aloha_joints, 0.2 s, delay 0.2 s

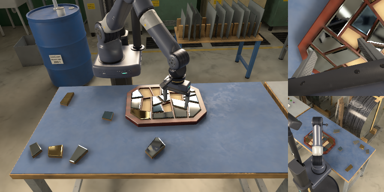R joints -43 53 73 0 54 -108, 448 357 82, 0 0 -100, -49 -87 0, 94. Torso joints 530. Base. Camera 1194 263 722, -78 -5 -63, -3 100 -5
[-0.742, 0.924, 1.277, 0.002, 0.943, -1.889, 0.86, 0.530, 0.000, 0.000, 0.000]

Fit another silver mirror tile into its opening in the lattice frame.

[-0.627, 0.986, 1.143, -0.001, 1.011, -1.402, 0.86, 0.530, 0.000, 0.000, 0.000]
